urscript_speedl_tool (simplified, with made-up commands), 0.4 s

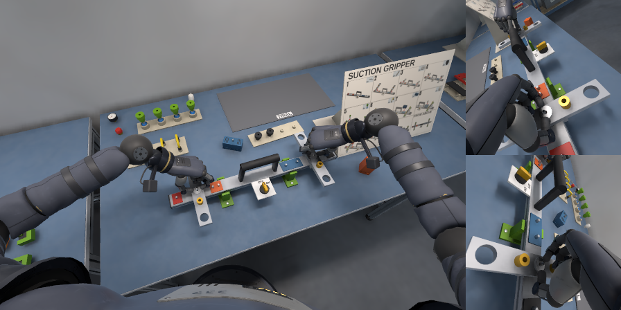R 264 612 403, -1 98 19, -100 -3 8, 8, tips 18 30 106, 18 62 108, 6 44 68, -10 41 60, -21 40 55. L -103 613 274, 10 97 -20, -95 4 -30, 10, tips 17 -28 106, 18 -61 108, 6 -44 67, -10 -41 60, -21 -40 54. Base. Head 6 57. Camera 689, 0 84 55, 100 0 0

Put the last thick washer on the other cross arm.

right: speedl(in_tool([-0.021, 0.010, -0.049, 0.00, 0.00, 0.02]), a=5)
right: rq_move(202)
right: set_thumb([-0.004, -0.022, 0.000])
right: set_index([-0.003, 0.027, 0.000])
right: set_middle([0.000, -0.003, 0.011])
right: set_ring([0.000, 0.000, 0.005])
right: set_little([0.000, 0.000, 0.005])
left: speedl(in_tool([0.001, -0.006, -0.047, 0.00, 0.00, -0.02]), a=5)
left: rq_move(199)
left: set_thumb([-0.003, 0.020, -0.002])
left: set_index([-0.003, -0.031, 0.000])
left: set_middle([0.000, 0.000, 0.006])
left: set_ring([-0.001, 0.000, 0.004])
left: set_little([-0.001, 0.000, 0.006])
set_base([0.000, 0.000, 0.000])
set_head([0.00, 0.00])
